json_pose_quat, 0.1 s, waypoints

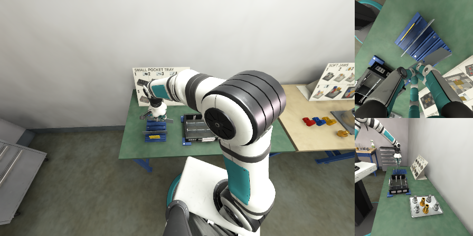R 334 456 170, 0 1 -100, 98 20 1, 2, tips 0 -2 145, 10 -2 148, 6 11 145, -6 11 146, -10 -2 148. Base. Camera 5 214 799, 50 19 -85, 35 -94 0
{"arm": {"position": [0.334, 0.456, 0.170], "rotation": [0.002, -0.632, -0.775, -0.005], "gripper": 0.002, "thumb": [0.000, -0.002, 0.145], "index": [0.010, -0.002, 0.148], "middle": [0.006, 0.011, 0.145], "ring": [-0.006, 0.011, 0.146], "little": [-0.010, -0.002, 0.148]}, "base": [0.000, 0.000, 0.000]}

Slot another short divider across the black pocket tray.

{"arm": {"position": [0.343, 0.438, 0.171], "rotation": [-0.001, -0.665, -0.746, -0.009], "gripper": 0.016, "thumb": [0.000, 0.017, 0.131], "index": [-0.021, 0.007, 0.122], "middle": [-0.009, -0.013, 0.125], "ring": [0.009, -0.014, 0.126], "little": [0.020, 0.007, 0.123]}}
